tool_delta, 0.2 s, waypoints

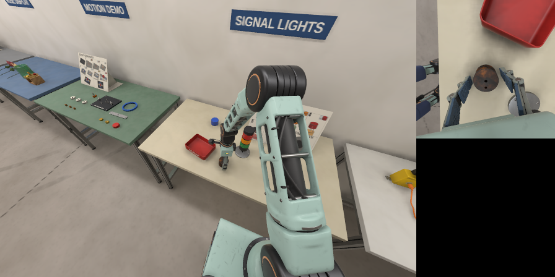R 95 734 448, 0 100 0, -1 0 100, 78. Base. Camera 761, 0 76 65, 100 0 0

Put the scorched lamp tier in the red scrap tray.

R500500500500500500460 B500500500
